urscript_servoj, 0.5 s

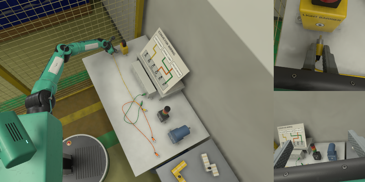R joints 47 46 8 142 -108 82 32, 465 -244 660, 81 57 -15, 56 -83 -10, 110. L joints 27 72 -57 44 126 -28 -40, 505 858 54, 55 14 -82, 27 -96 1, 13. Torso joints 779. Base. Camera 468 -140 1460, 10 38 -92, 99 -16 5
servoj([0.8207, 0.8039, 0.1354, 2.4715, -1.8778, 1.4276, 0.5524]) # right
rq_move(0) # right
servoj([0.4714, 1.2526, -0.9974, 0.7666, 2.1915, -0.4920, -0.7021]) # left
rq_move(224) # left
set_torso([0.779])
set_base([0.000, 0.000, 0.0000])

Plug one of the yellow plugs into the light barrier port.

servoj([0.5696, 1.1711, -0.9816, 0.6083, 2.1434, -0.5787, -0.7549]) # left
rq_move(255) # left
set_base([0.000, 0.000, 0.0002])
